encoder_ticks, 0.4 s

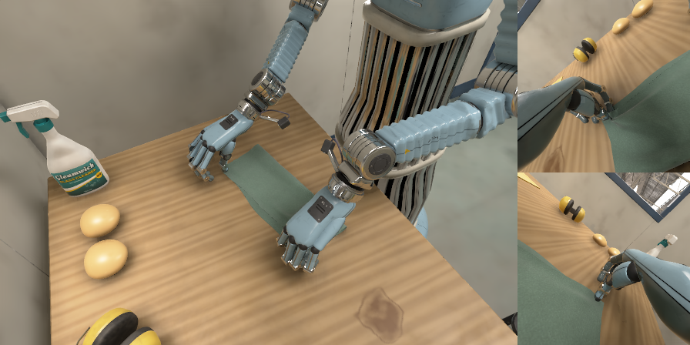R joints 21 13 -43 69 -28 -32 64, 552 -20 20, 15 2 -99, 97 18 15, 29, tips 17 67 127, 25 111 128, 7 112 127, -11 112 122, -28 115 106. L joints 1 18 -6 90 6 -51 21, 465 271 17, -17 -4 -99, -97 -17 17, 0, tips 15 -86 124, 28 -90 127, 5 -91 128, -11 -90 122, -28 -92 107. Torso joints 503. Camera 642 567 644, -22 -63 -75, -91 42 -9
2287,2193,1555,2827,1728,1680,2771,29,17,67,127,25,111,128,7,112,127,-11,112,122,-28,115,106,2054,2254,1982,3075,2113,1471,2282,0,15,-86,124,28,-90,127,5,-91,128,-11,-90,122,-28,-92,107,503

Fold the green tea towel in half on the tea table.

2285,2191,1557,2818,1717,1688,2777,30,15,65,127,25,111,128,7,111,127,-11,112,122,-28,115,107,2040,2245,1985,3098,2086,1479,2292,25,17,-65,127,27,-113,128,6,-110,127,-11,-113,122,-27,-112,107,503
